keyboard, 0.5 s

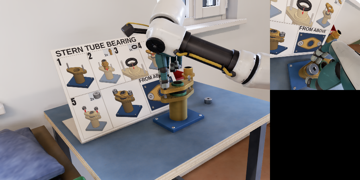R 69 234 688, -1 100 -1, 10 1 99, 41, tips 15 19 124, 24 74 125, 7 75 125, -10 40 65, -21 39 59. Base. Camera 383, -3 34 94, 100 9 0

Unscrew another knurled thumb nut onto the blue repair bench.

> e4 x7 thumb 0 5 0 index 0 -5 0 middle -1 -6 0
